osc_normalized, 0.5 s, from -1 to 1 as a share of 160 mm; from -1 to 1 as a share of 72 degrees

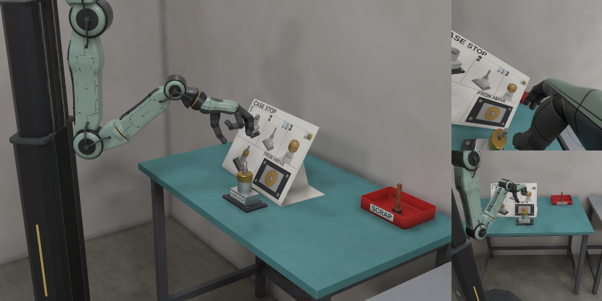R 514 92 252, 34 7 -94, 92 20 35, 66, tips 20 13 148, 31 99 150, 8 99 150, -13 48 80. Base. Camera 745 -1777 907, -13 93 -35, 99 14 -1

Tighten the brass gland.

[0.006, 0.003, -0.009, 0.000, 0.000, 0.000, -0.16, 0.000, 0.000, 0.000, 0.000, 0.000, 0.000, 0.000, 0.000, 0.000, 0.000, 0.000, 0.000, 0.000, 0.000, 0.000]
